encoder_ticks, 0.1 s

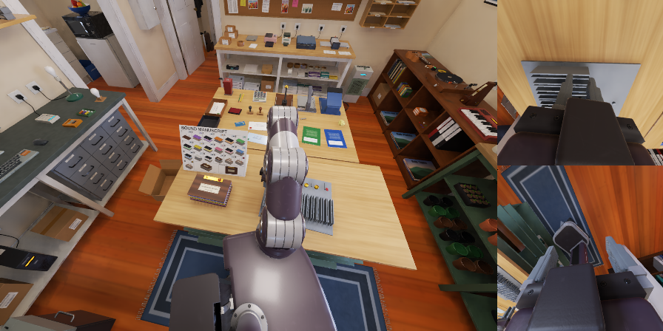R joints 50 10 22 120 0 28 -16, 255 -418 307, 1 -1 -100, -56 -83 0, 94. L joints 77 47 28 98 -4 7 73, 138 528 105, -1 1 -100, 56 83 0, 29. Torso joints 908. Base. Head 80 53. Camera -47 74 921, 10 59 -80, 99 -17 0
2615,2157,2295,3416,2050,2364,1866,94,2921,2584,2365,3162,1998,2126,2883,29,908,0,0,2048,2959,2656

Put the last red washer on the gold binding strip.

2615,2158,2295,3416,2051,2364,1865,94,2810,2600,2357,3143,2041,2136,2914,29,908,0,0,2048,2958,2656
